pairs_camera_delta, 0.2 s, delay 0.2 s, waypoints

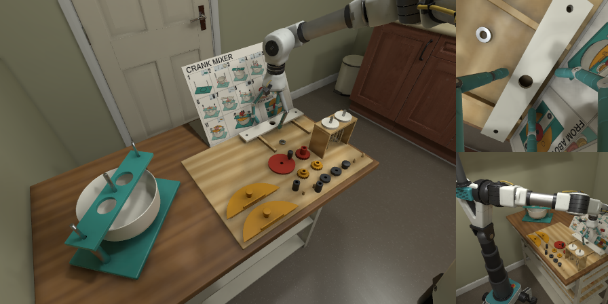R 170 -127 950, 5 72 70, -54 -57 62, 87, tips 0 -51 199, 43 25 200, -43 25 199. Base. Camera 616, -5 -72 -70

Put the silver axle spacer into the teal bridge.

position x=-2 y=-30 z=-29 rotation rx=-0.2 ry=-0.1 rz=+0.2 grip=+1 thumb thumb_x=+0 thumb_y=+1 thumb_z=+0 index index_x=+0 index_y=+0 index_z=+0 middle middle_x=+0 middle_y=+1 middle_z=+0 | base forward=+0 left=+0 turn_left=+0.0
